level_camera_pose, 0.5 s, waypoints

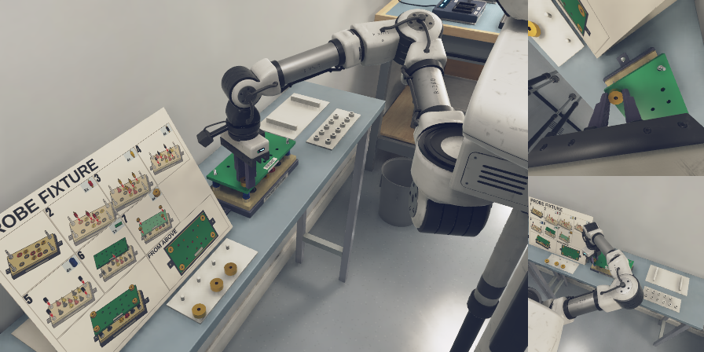R -48 622 790, 0 100 0, -63 0 78, 23. Base. Camera 710, -1 61 79, 100 1 0
R488655447500600500437500578023 B500500500

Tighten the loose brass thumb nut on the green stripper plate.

R488656447500600500429500570035
